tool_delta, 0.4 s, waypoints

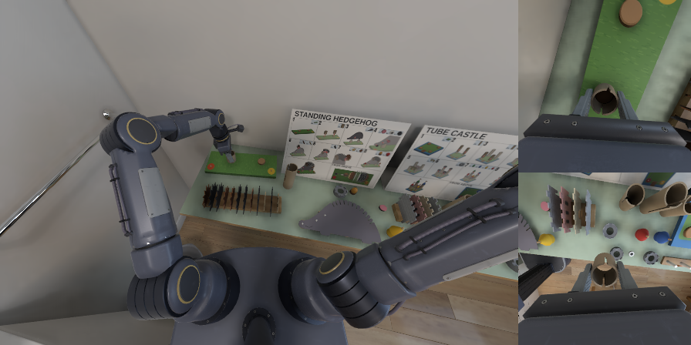R 710 473 158, 0 100 0, 100 0 2, 44. L -136 633 549, 17 98 2, 12 0 -99, 44. Base. Head 0 54. Camera 684, 0 81 58, 100 0 0

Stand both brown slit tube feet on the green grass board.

R500500500500500500498 L500500500500500500514 E500500
